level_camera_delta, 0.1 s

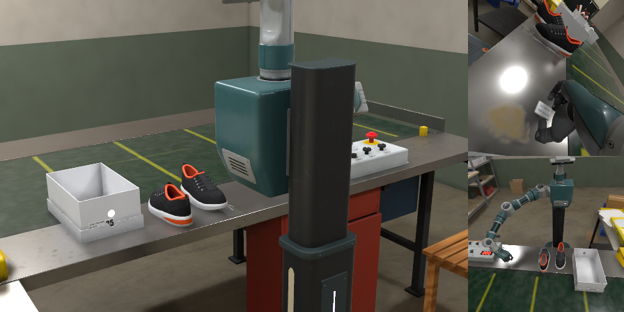R 146 686 1879, 0 100 0, -92 0 -40, 27, tips 17 18 107, 16 76 108, 6 44 74, -10 40 66, -21 39 59. Camera 696, 0 31 95, 100 1 0

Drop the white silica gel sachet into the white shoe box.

R501504503t500500500i500500500m500500501r500500499l500500500
